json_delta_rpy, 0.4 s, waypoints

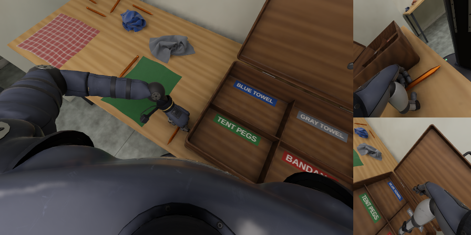R 326 -332 397, 0 0 -100, 100 0 0, 96, tips 15 -12 123, 21 106 124, 4 106 125, -13 107 122, -28 104 102. L 307 35 -4, -2 -5 -100, 38 92 -5, 16, tips 17 -23 106, 17 -65 108, 6 -43 75, -10 -40 66, -21 -39 59. Base. Head 10 69. Camera 105 10 641, 36 6 -93, 17 -98 0

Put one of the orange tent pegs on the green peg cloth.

{"right": {"position": {"x": 0.3, "y": -0.3, "z": -0.1}}, "left": {"position": {"x": -0.1, "y": 0.2, "z": -0.8}, "rotation": {"roll": -0.6, "pitch": 0.4, "yaw": 0.1}, "grip": 0.06, "thumb": {"thumb_x": 0.9, "thumb_y": -6.1, "thumb_z": 0.3}, "index": {"index_x": 1.4, "index_y": 8.0, "index_z": 0.1}, "middle": {"middle_x": -0.1, "middle_y": 0.3, "middle_z": 0.1}, "ring": {"ring_x": 0.2, "ring_y": 0.3, "ring_z": 0.9}, "little": {"little_x": 0.6, "little_y": 0.0, "little_z": 0.7}}}
